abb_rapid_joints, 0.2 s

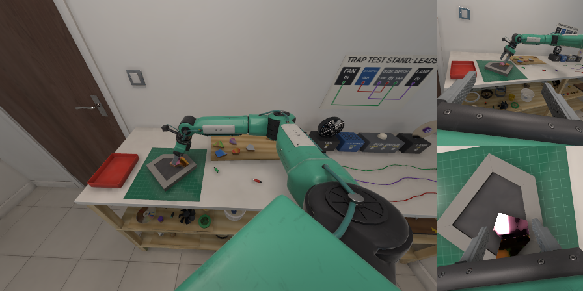R joints 75 46 -85 94 -98 60 -7, 673 -198 918, 26 34 -90, 80 -60 1, 71. L joints -12 34 51 125 127 -87 137, 364 393 1133, 43 -90 -7, -90 -43 2, 110. Torso joints 655. Base. Head -37 41. Camera 121 -50 1454, 60 -46 -66, -61 -79 0
T_ROB_R: MoveAbsJ [75.1,46.5,-84.6,93.7,-98.0,59.7,-7.0], vmax, fine, tool0;
T_ROB_R: g_MoveTo 70.8;
T_ROB_L: MoveAbsJ [-11.7,34.2,51.0,125.0,126.9,-86.9,136.5], vmax, fine, tool0;
T_ROB_L: g_MoveTo 110.0;
Set_torso [654.6];
Set_base [0.0,0.0,0.0];
Set_head [-37.4,40.9];

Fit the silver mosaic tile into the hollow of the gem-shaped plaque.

T_ROB_R: MoveAbsJ [77.8,50.5,-85.2,98.9,-102.1,63.3,-3.1], vmax, fine, tool0;
T_ROB_L: MoveAbsJ [-11.7,34.2,51.0,125.1,126.9,-86.9,136.6], vmax, fine, tool0;
